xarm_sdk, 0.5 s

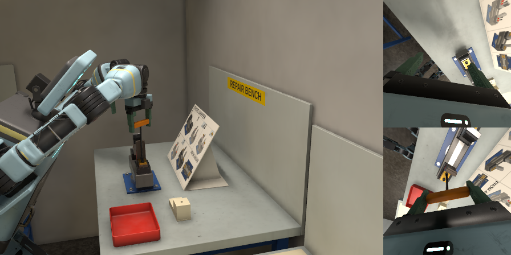R 471 93 1134, 0 1 -100, 62 78 0, 89. L 382 372 1126, 1 0 -100, 82 -57 0, 110. Base. Camera 560 -1385 1546, 7 96 -28, 100 -8 -2
right.set_servo_cartesian([471.0, 93.3, 1133.8, 179.9, -0.4, 141.4])
right.set_gripper_position(690)
left.set_servo_cartesian([382.4, 372.3, 1126.1, 179.8, -0.3, 55.0])
left.set_gripper_position(850)
base.move(0.0, 0.0, 0.0)

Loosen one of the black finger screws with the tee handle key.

right.set_servo_cartesian([469.6, 93.5, 1132.9, 179.4, 0.1, 207.3])
right.set_gripper_position(614)
left.set_servo_cartesian([382.2, 372.3, 1126.0, 179.8, -0.3, 55.0])
